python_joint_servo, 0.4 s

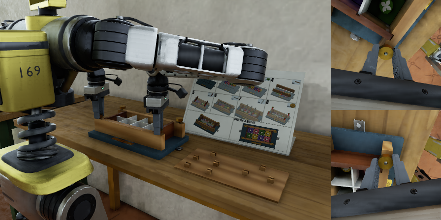R joints 77 48 -94 134 74 -87 155, 295 -147 930, 1 0 -100, -93 -37 0, 25. L joints 108 39 -127 134 -97 62 -158, 293 144 930, 0 0 -100, -94 -34 0, 26. Torso joints 458. Base. Camera -335 -616 1233, 78 55 -29, 57 -82 0
right.servo_j([1.338, 0.846, -1.635, 2.340, 1.288, -1.511, 2.700])
right.gripper.move(0.025)
left.servo_j([1.883, 0.688, -2.214, 2.339, -1.701, 1.087, -2.757])
left.gripper.move(0.026)
torso.move(0.458)
base.move(0.000, 0.000, 0.000)

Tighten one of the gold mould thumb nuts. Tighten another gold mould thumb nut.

right.servo_j([1.336, 0.848, -1.634, 2.338, 1.291, -1.510, 2.708])
right.gripper.move(0.040)
left.servo_j([1.883, 0.689, -2.215, 2.339, -1.701, 1.087, -2.759])
left.gripper.move(0.042)
